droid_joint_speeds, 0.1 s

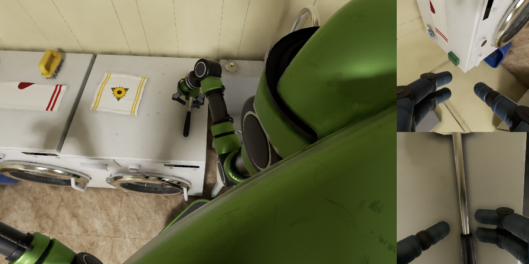R joints 28 3 106 38 -92 117, 488 -355 323, 1 1 -100, -74 -67 -1, 26, tips 0 -23 129, 12 21 130, -12 21 130. L joints 12 11 122 -19 -107 -37, 614 360 522, 85 10 -52, -49 49 -72, 27, tips 0 23 146, 12 -22 147, -12 -22 147. Torso joints 649. Camera 80 -42 1084, 33 -30 -90, -67 -74 0

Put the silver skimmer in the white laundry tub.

[-0.02, -0.26, 0.26, 0.06, 0.12, 0.09, 0.76, 0.000, 0.000, 0.000, 0.000, 0.000, 0.000, 0.000, 0.000, 0.000, 0.00, 0.00, 0.00, 0.00, 0.00, 0.00, 0.78, 0.000, 0.000, 0.000, 0.000, 0.000, 0.000, 0.000, 0.000, 0.000, 0.000]
